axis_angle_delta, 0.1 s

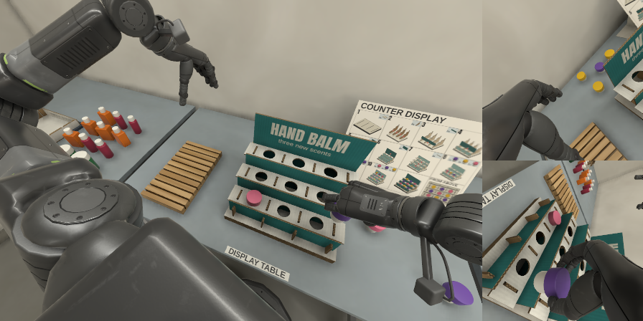R 373 -22 1050, 46 9 -88, -21 98 -1, 43, tips 15 18 124, 24 76 125, 7 76 125, -10 43 56, -22 42 51. L 358 430 1215, 0 0 -100, -100 0 0, 96, tips 15 12 123, 21 -106 124, 4 -106 125, -13 -107 122, -28 -104 102. Base. Head 38 49. Camera 52 50 1474, 52 40 -75, 61 -79 0

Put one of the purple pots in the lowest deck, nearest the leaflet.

right position: -1.6 2.5 -3.6; rotation: 0.19 -0.03 0.98 2.5; gripper: 2.9; thumb: 0.1 1.3 -0.2; index: -0.1 -0.6 -0.1; middle: 0.0 -0.7 -0.1; ring: 0.0 0.0 0.0; little: 0.1 -0.1 0.1
left position: 0.0 0.0 0.0
base: 0.0 0.0 0.0
